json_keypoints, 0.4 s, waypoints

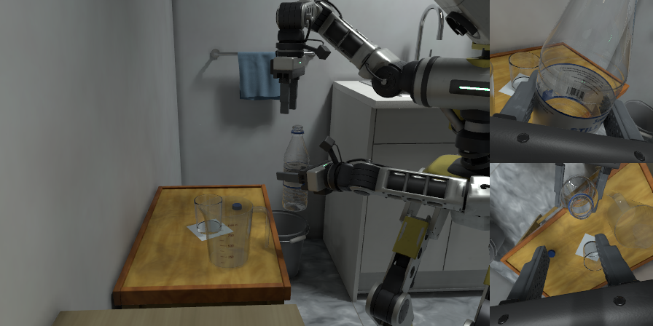R 344 -355 363, 0 -1 -100, 94 34 0, 52. L 351 -337 197, -4 -98 -17, -100 4 0, 61. Camera 1140 230 539, -70 -64 -31, -68 74 0
{"right": {"points": [343.9, -354.3, 483.5, 309.5, -367.3, 363.7, 377.5, -342.7, 363.3]}, "left": {"points": [355.1, -218.9, 218.1, 310.2, -335.6, 197.4, 391.5, -338.5, 197.2]}}

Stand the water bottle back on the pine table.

{"right": {"points": [350.3, -319.7, 474.3, 316.4, -332.1, 354.3, 384.4, -307.4, 354.3]}, "left": {"points": [355.1, -218.8, 218.3, 313.4, -335.6, 197.7, 388.4, -338.3, 197.4]}}
